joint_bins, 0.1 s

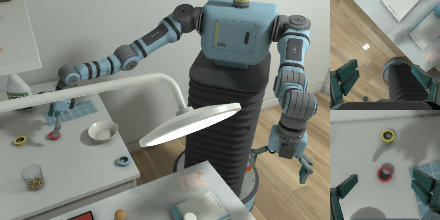R joints 51 40 39 15 -73 -159, 498 -607 805, 27 -33 -90, -77 -64 0, 120. L joints 70 0 46 0 -115 0, 552 212 902, 0 0 -100, 0 -100 0, 120. Torso joints 263. Camera 1160 95 1507, -76 -27 -59, -33 94 0

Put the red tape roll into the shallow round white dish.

129 127 122 127 134 127 170 128 128 128 128 128 128 255 128
